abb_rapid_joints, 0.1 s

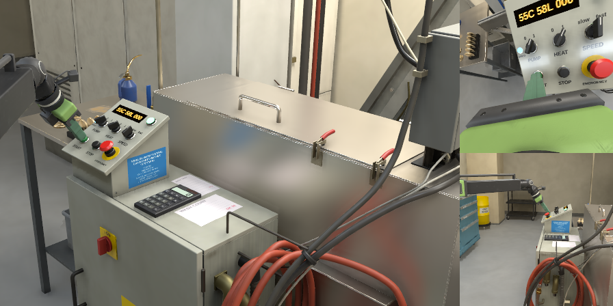R joints -92 373 -20 -60 50, 91 1025 1094, 27 52 -81, 76 -63 -15, 0. Torso joints 802. Camera 502 -502 1687, 0 92 -39, 100 1 1
MoveAbsJ [-91.9,373.2,-19.7,-59.5,49.9], vmax, fine, tool0;
g_MoveTo 0.0;
Set_torso [802.0];

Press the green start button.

MoveAbsJ [-91.8,373.8,-19.7,-59.4,49.9], vmax, fine, tool0;
g_MoveTo 0.1;
Set_torso [823.5];
